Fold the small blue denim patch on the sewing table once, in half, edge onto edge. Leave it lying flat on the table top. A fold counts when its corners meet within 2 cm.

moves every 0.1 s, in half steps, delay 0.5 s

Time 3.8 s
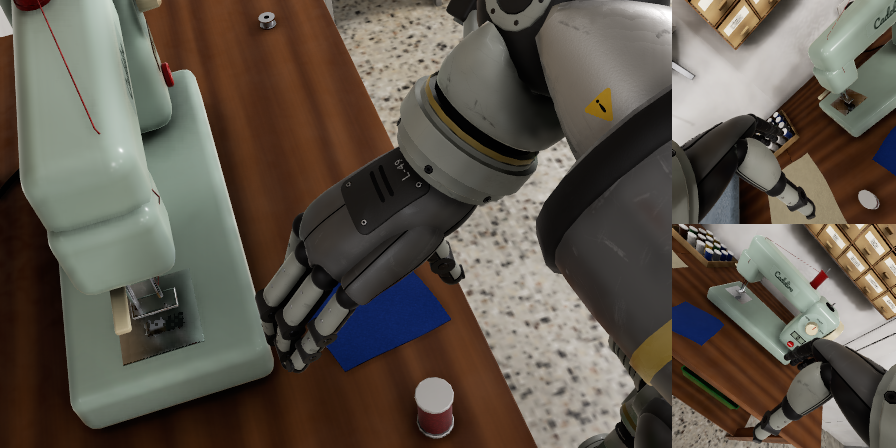C551 R501604420500600500404500472081t513490603i518589604m503590605r489590602l476588586e588545468 L494596313500600500596500528081t513510603i518411604m503410605r489410602l476412586e553569250

hold
Lm500501500
Li498500500m500516499r500509501l500502501
Li497500500m500537488r500536496l502520506
Li496500500m501547468r502554473l505545497
Li497500500m502536463r502544457l506552473
Lm501516473r502521462l504533460
Li499500500m501504488
Lm500501494l500500488
Li500501500m500500496r500499495l500500496
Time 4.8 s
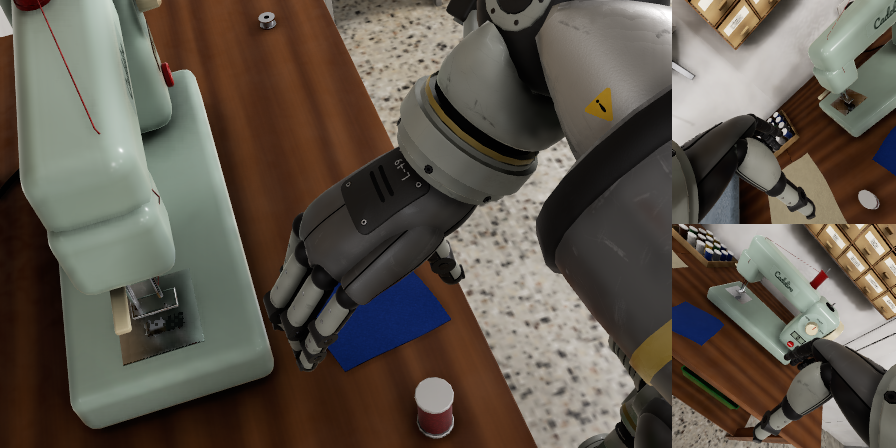C551 R501604420500600500404500472081t513490603i518589604m503590605r489590602l476588586e588545468 L494596313500600500596500528069t513510603i515411604m504447593r489446597l478434591e553569250

L500506506t500497501i500504501l500500498
L499516516500498500500t500493501i500507501
L495532536500494500500t500490501i500509501
L494550556500492500500t500489500i500510500
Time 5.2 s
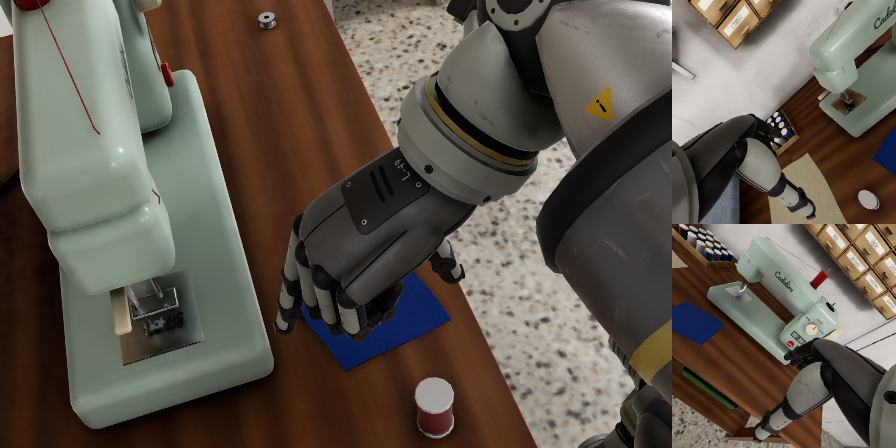C551 R501604420500600500404500472081t513490603i518589604m503590605r489590602l476588586e588545468 L494596313500600500596500528061t513511603i513411604m505463565r491467559l482467552e553569250

L493562570500490500500t500489500i500510500
L493566574500490500500t500489500i500510500
L493568574500488500500t500489500i500511500e461526567
L493570574500488500500t500495500i500505500e465528570
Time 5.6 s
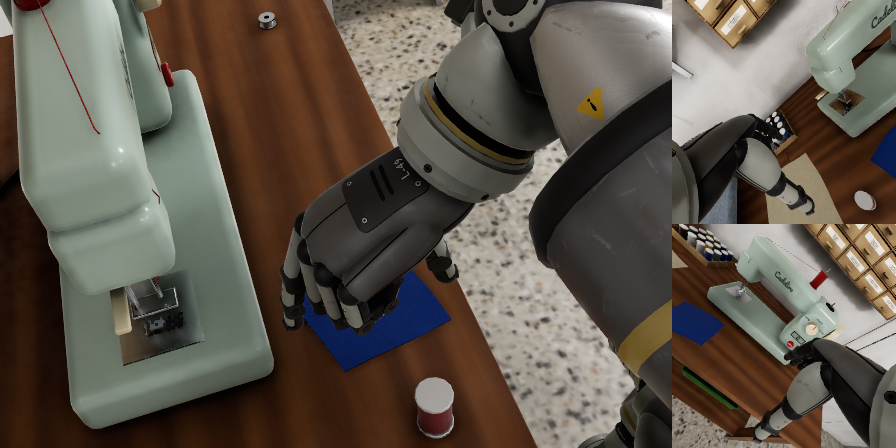C551 R501604420500600500404500472081t513490603i518589604m503590605r489590602l476588586e588545469 L494599316500600500595500530051t513504605i513419605m505463563r491466555l482467550e550570253

L493570574500490500500t500497500i500505500e469534572
L493572572500490500500t500498500i500503500e473538572
L493576568500492502500t500497500e479540569
L493580564500494502500t500496500e485544565
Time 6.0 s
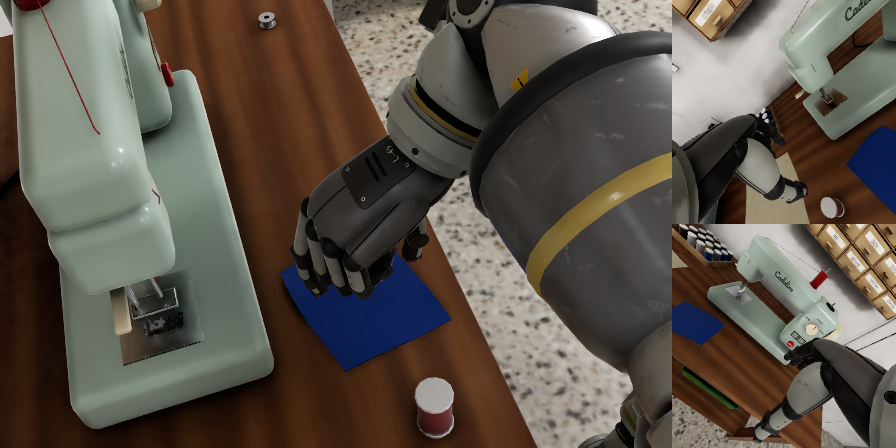C551 R501604420500600500404500472081t513490603i518589604m503590605r489590602l476588586e588545468 L492613332500600500593500537031t513491605i513432605m505463563r491466555l482467550e542576266

L496578552500494500500t500492499i500509499m500500499l500500499e492544554
L497572536t500499500i500501500m501500500e495540540
L498558522t500495499i500505499e500536524
L499540512t500502500i500496500m500500501e503532512
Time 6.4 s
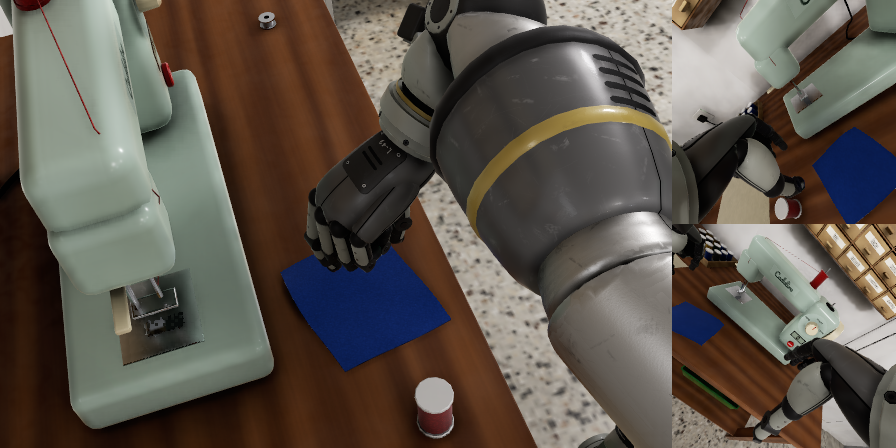C551 R500604420500600500404500472081t513490603i518589604m503590605r489590602l476588586e588545468 L491629347500600500590500544025t513487605i513436605m505463563r491466555l482467550e536584281

L499520508l501500500e504526506
L500510504e502522502
Le502514498
hold
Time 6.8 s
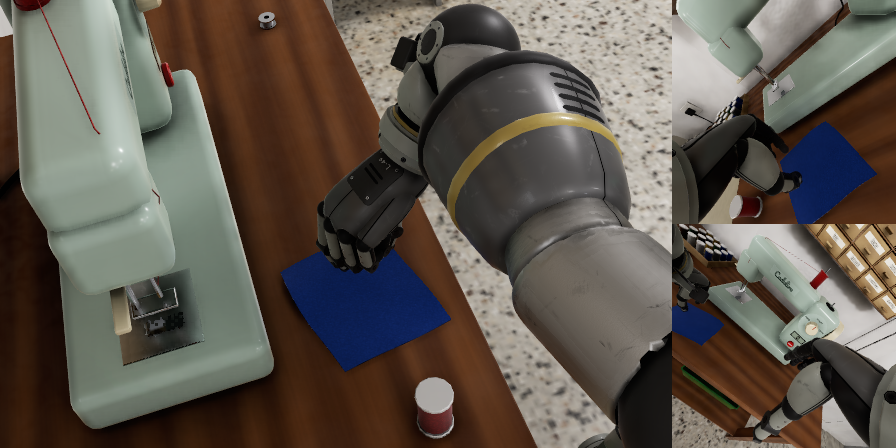C551 R500604420500600500404500472081t513490603i518589604m503590605r489590602l476588586e588545468 L490644356500600500589500547018t513482604i513440605m506463562r491466555l482467550e535593291

hold
L500500500
hold
hold
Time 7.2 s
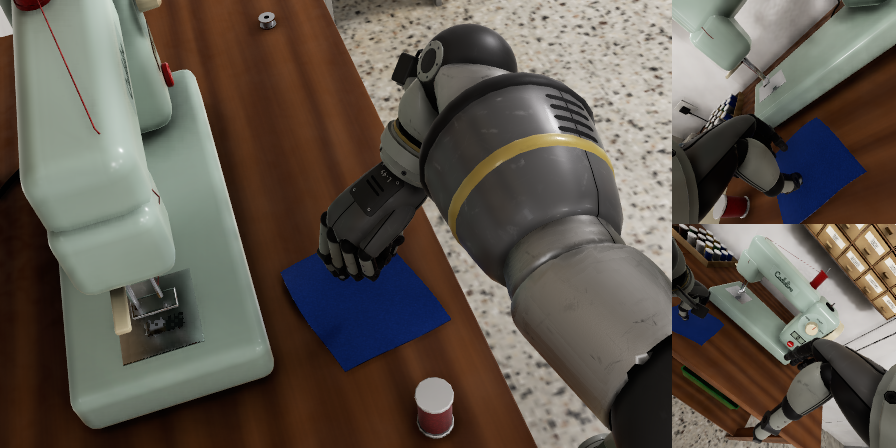C551 R500604420500600500404500472081t513490603i518589604m503590605r489590602l476588586e588545468 L490647357500600500589500546021t513484604i513437605m505463563r492466555l482467550e536598292

L490514497
L482526493
L482538493502500500500e506532498
L488542495e510544499
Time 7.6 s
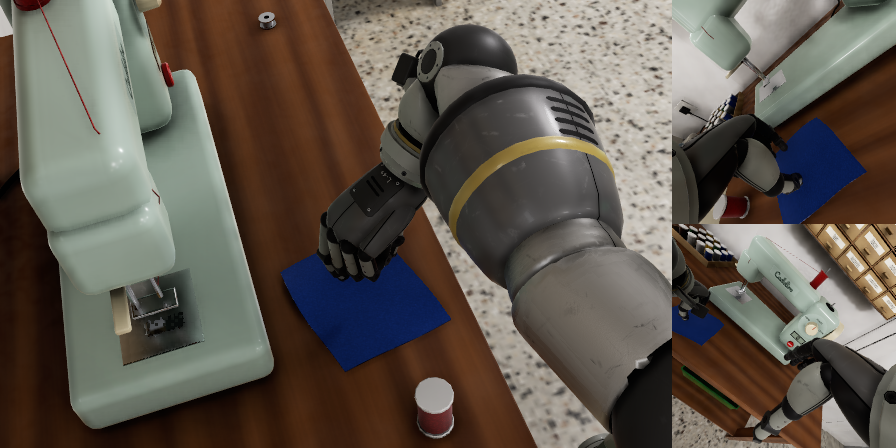C551 R500604420500600500404500472081t513490603i518589604m503590605r489590602l476588586e588545468 L490647357500600500589500546021t513484604i513437605m505463563r492466555l482467550e536598292

L496534498e510534501
L500520500
L506510502500504502500
L516506505500506500500
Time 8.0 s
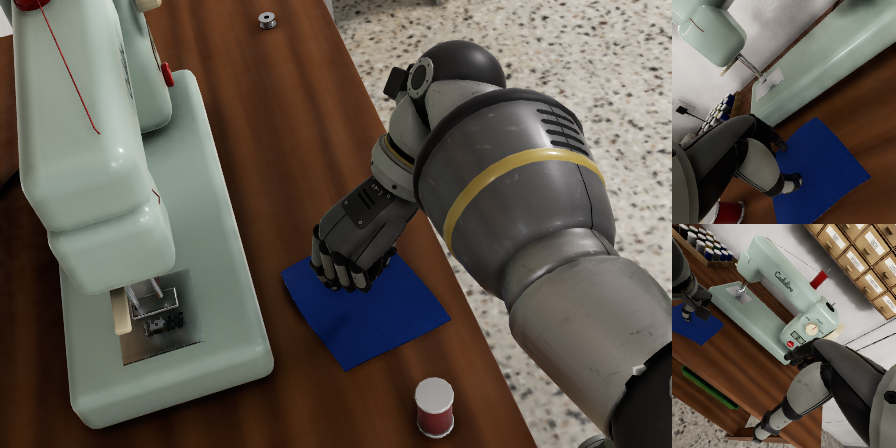C551 R500604420500600500404500472081t513490603i518589604m503590605r489590602l476588586e588545468 L487652356500600500589500546021t513484604i513437605m505463563r492466555l482467550e536601292

L527504508500510500500t500499500
L537504511500514500500t500495500i500505500m500500499
L543504513500516498500t500490499i500510499m500500497r500500497l500500498
L543504513500514498500t500489498i501513498e505516490
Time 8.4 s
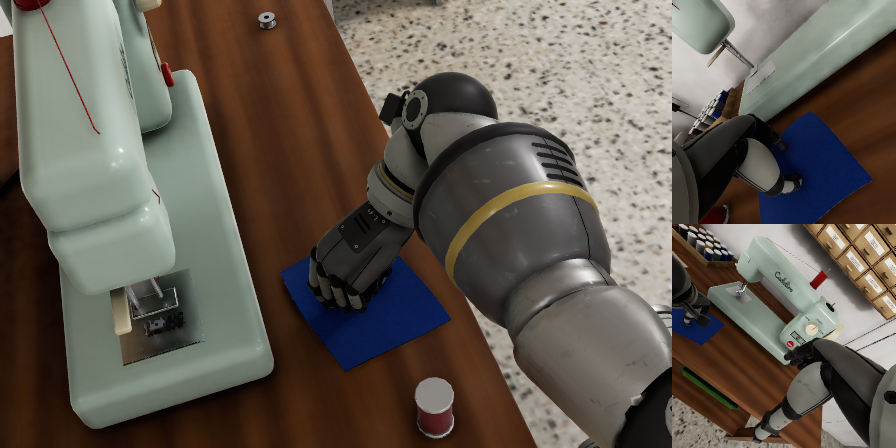C551 R501604420500600500404500472081t513490603i518589604m503590605r489590602l476588586e588545469 L487656356499600501589500546021t513484604i513437605m505463563r492466555l482467550e538606292

L541504513500514498500t500493499i501509499m500500497
L537504511500514500500t500498500i500504500m500500497r500500498l501500498
L527502508500510500500t500501501i500500501r500500498
L518502505500506498500t500511502i499490502m500500502r500500503l500500502
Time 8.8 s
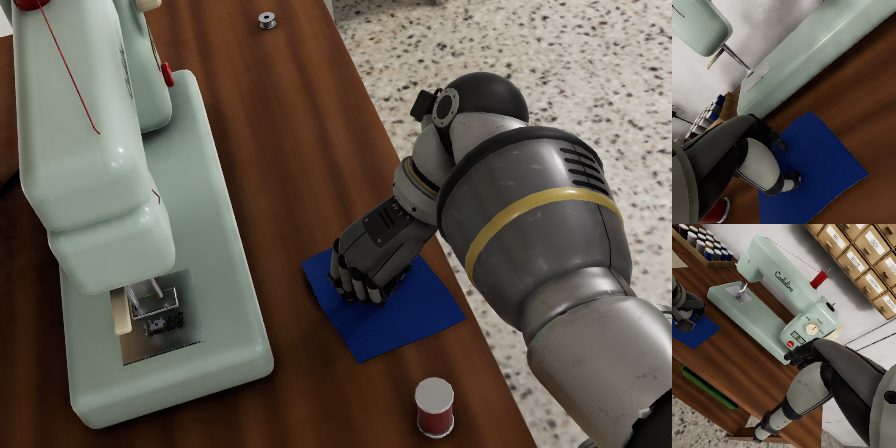C551 R501604420500600500404500472081t513490603i518589604m503590605r489590602l476588586e588545469 L494656358499600501593500537014t513478604i513439605m505463562r492466555l482467549e538607289

L510504503t500512501i499488501m500499503r500499503
Li499488501
L500504500t499506500i499489500m500500502r500500502l500500501
Lt499504500i499490500l500500501
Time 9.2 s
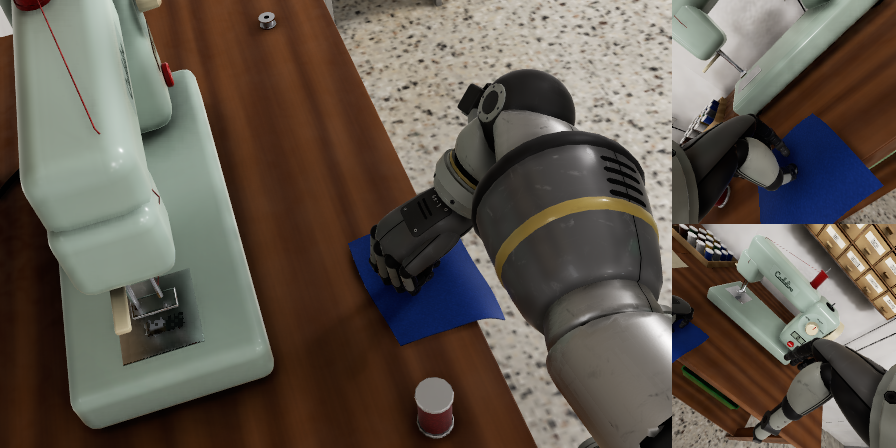C551 R501604420500600500404500472081t513490603i518589604m503590605r489590602l476588586e588545468 L501657360499600501596501529005t513472603i513446604m505463558r492466552l483467547e539609287

Lt499503500
Lt500503501m500500501
Li500496501
Le506516502
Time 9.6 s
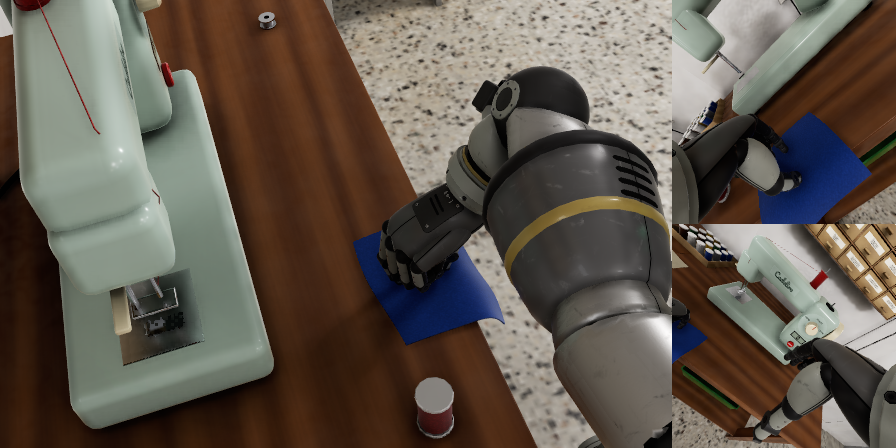C551 R501604420500600500404500472081t513490603i518589604m503590605r489590602l476588586e588545468 L502656360499600501596500528020t513483604i513438605m505463561r492466555l482467549e539609287

Li500499501e514538503
Le520552505
Li500501500e524556508
L502500500498500502500e519546509
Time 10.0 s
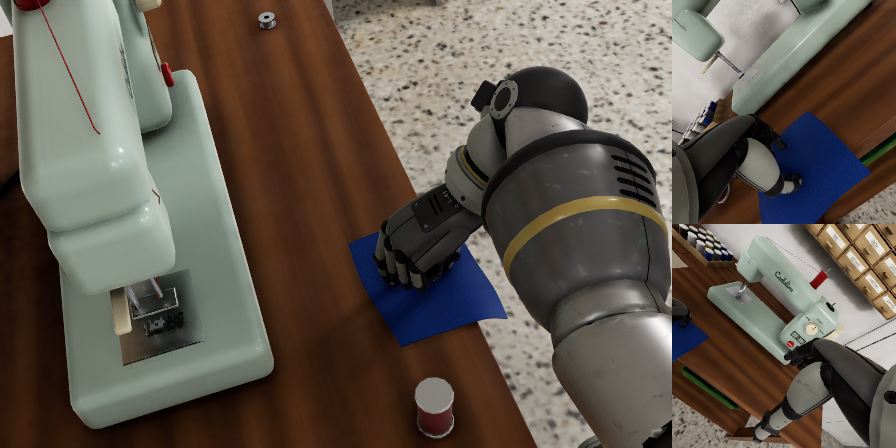C551 R501604420500600500404500472081t513490603i518589604m503590605r489590602l476588586e588545468 L502656360500600501596500528023t512484604i512433605m505463562r492466556l482467550e539609287

L506488500495500510500i500502500e508520507
L512476503492500522500i500502500
L524468508487500535500t500499500i500503500
L535472513485500543500
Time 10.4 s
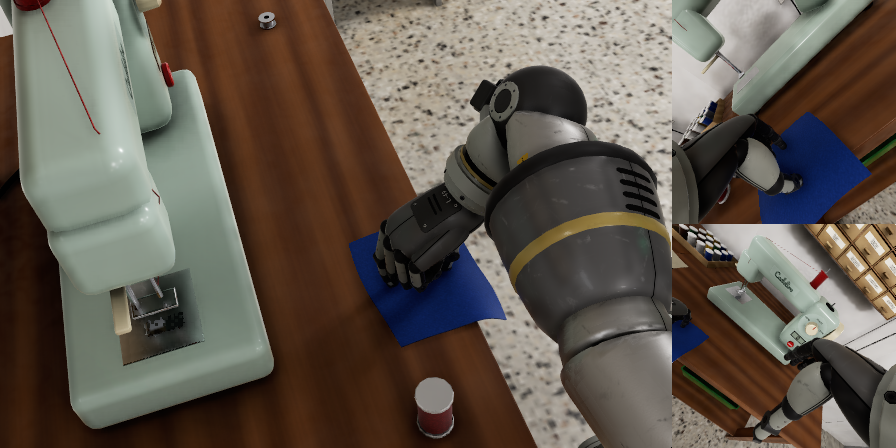C551 R501604420500600500404500472081t513490603i518589604m503590605r489590602l476588586e588545469 L502656360500600501596500528024t512485605i512434606m505463562r492466556l482467550e543618288

L541482513485500547500e506516525
L539490519489502545500e530560526
L531496520494504532500e574620531
L520502503492500522500e600636529
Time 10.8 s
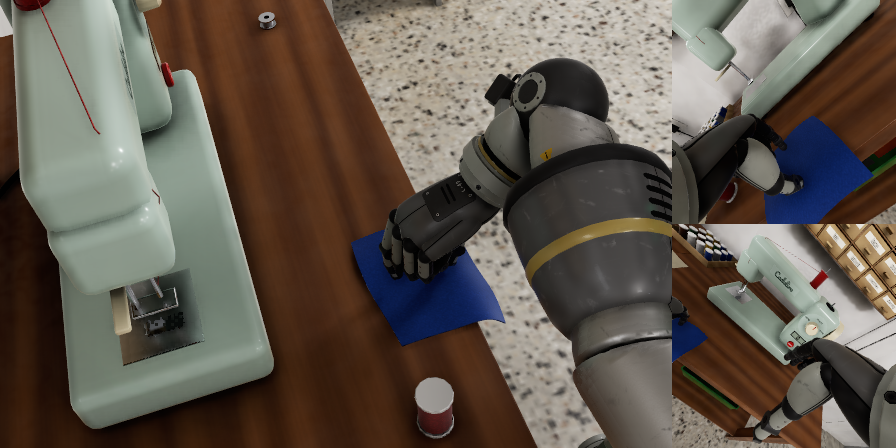C551 R501604420500600500404500472081t513490603i518589604m503590605r489590602l476588586e588545468 L504652360485599495595516527024t512486605i512436606m505463562r492466556l482467550e543620290

L515506493491496517500e577590518
L512504497493498518500e537538509
L512502503495500516500e518516503
L516506503493500520500e520516503
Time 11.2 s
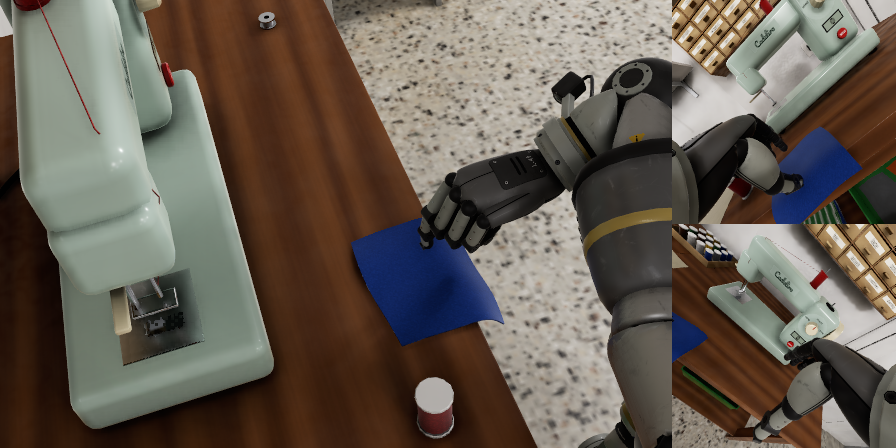C551 R501604420500600500404500472081t513490603i518589604m503590605r489590602l476588586e588545468 L511648364456589489586546524023t513485605i512437606m505463562r492466556l482467550e550632295

L524512506490500533500e532526504
L531522510487500543500e544538505
L533532510486500549500e552542506
L526540508487500547500e554538504
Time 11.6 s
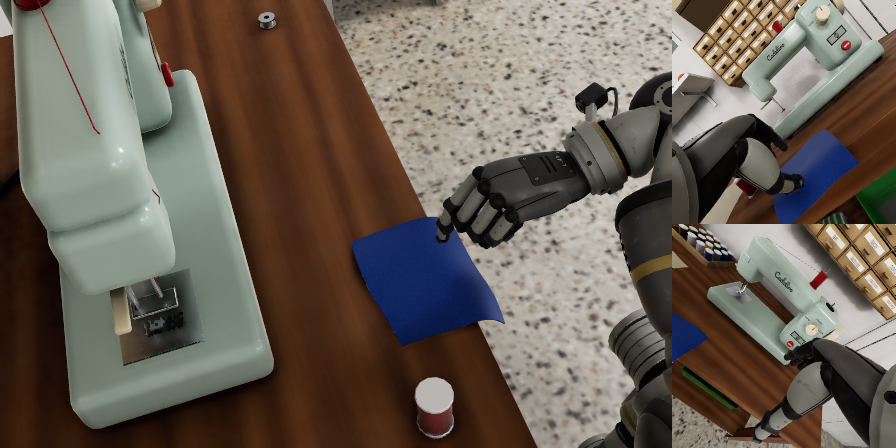C551 R501604420500600500404500472081t513490603i518589604m503590605r489590602l476588586e588545468 L514649363445582484579557522023t513485605i512437606m505463562r492466556l482467550e561645298

L512548503487500537500e548530503
L492548497492500527500e538522503
L471534490e526514500
L459516487e516508497
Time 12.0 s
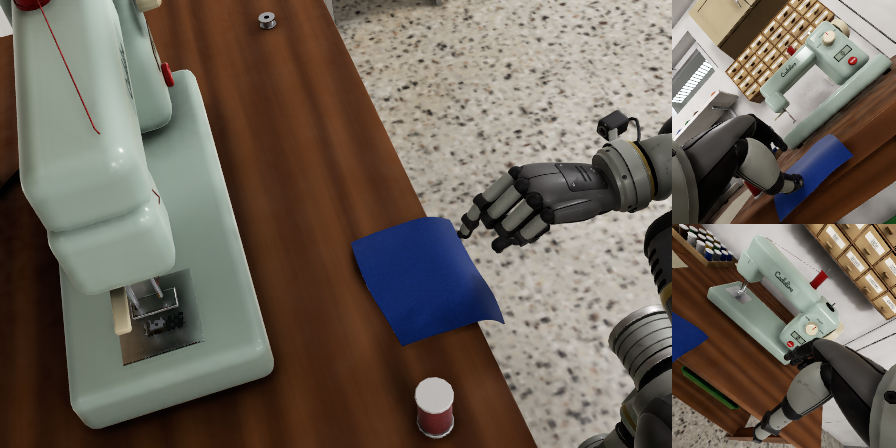C551 R500604420500600500404500472081t513490603i518589604m503590605r489590602l476588586e588545468 L519652365424561478559579517023t513485605i512437606m505463562r492466556l482467550e570652299

L465504489500500500500e510504497
L478500492e506504498
hold
hold
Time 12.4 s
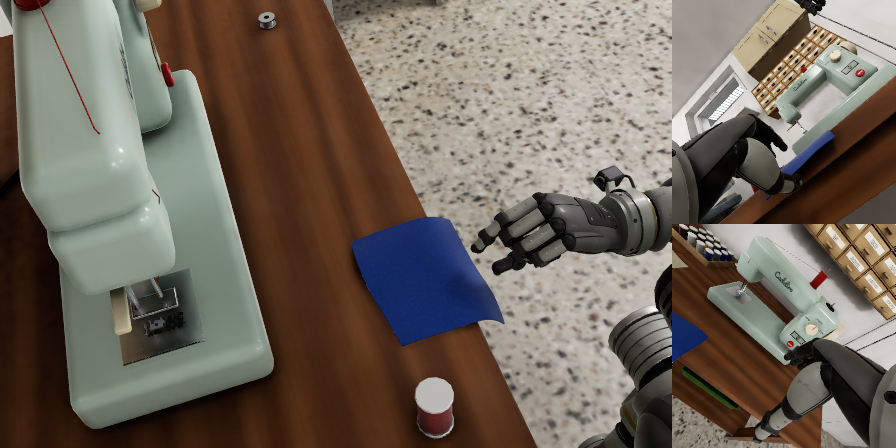C551 R501604420500600500404500472081t513490603i518589604m503590605r489590602l476588586e588545468 L518661364413543475541590512023t513485605i512437606m505463562r492466556l482467550e578657299

L500500500
hold
Lt500497500i500504500
L500498502t500494500i500507500
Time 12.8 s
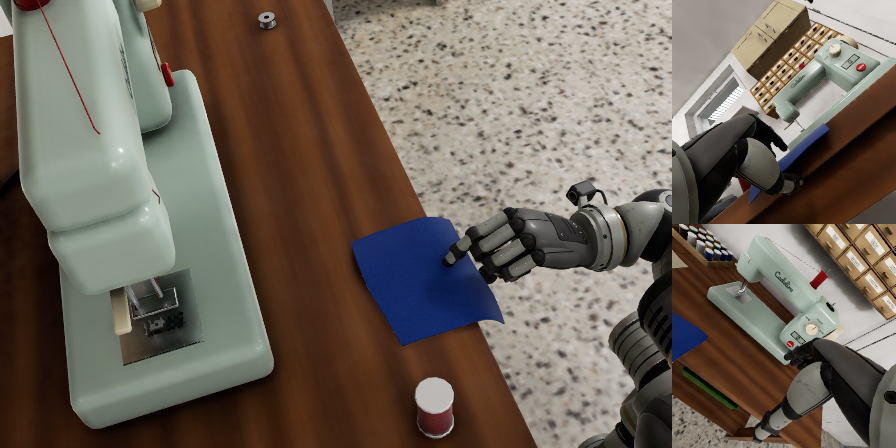C551 R500604420500600500404500472081t513490603i518589604m503590605r489590602l476588586e588545468 L513661363413543475541590512023t513485605i512437606m505463562r492466556l482467550e579658299

L500496502500498500500
L500494502t500494499i500507499e507502509
L500494504500498500500t500494500i500507500e513506509
L500494504500498500500t500495500i501506500e515508511
L500494502500498500500t500496500i501505500e513506511
L500494502500498500500t500495500i501507500
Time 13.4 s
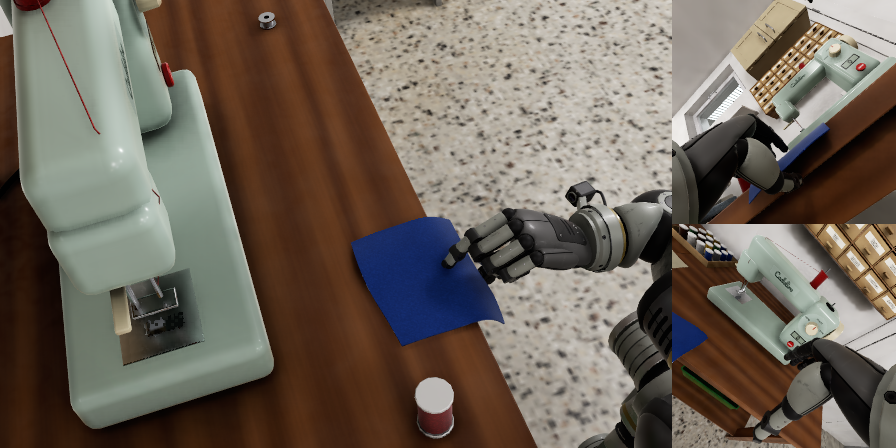C551 R501604420500600500404500472081t513490603i518589604m503590605r489590602l476588586e588545468 L513661363413543475541590512017t513481605i513441606m505463562r492466556l482467550e579657299

L502494502500496500500t500494500
L502496502t500494500i501506500
L500496502500498500500t500494500i501507499
L500494502500498500500t500494499i501507498
